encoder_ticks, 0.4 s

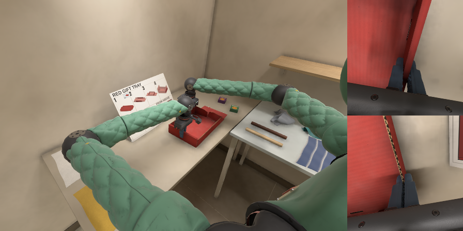R joints 81 34 -87 83 82 -86 -66, 899 -163 51, 1 1 -100, 90 43 1, 2. L joints 79 26 -89 103 -101 89 -78, 720 -28 40, 0 0 -100, -43 90 1, 9. Torso joints 625. Base. Camera 79 349 701, 73 -36 -58, -42 -91 3
2965,2438,1059,2996,2982,1069,1295,2,2942,2349,1037,3224,895,3057,1166,9,625,0,0,2048

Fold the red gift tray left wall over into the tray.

2963,2435,1059,2995,2983,1070,1300,0,2934,2346,1033,3217,887,3047,1159,8,625,0,0,2048
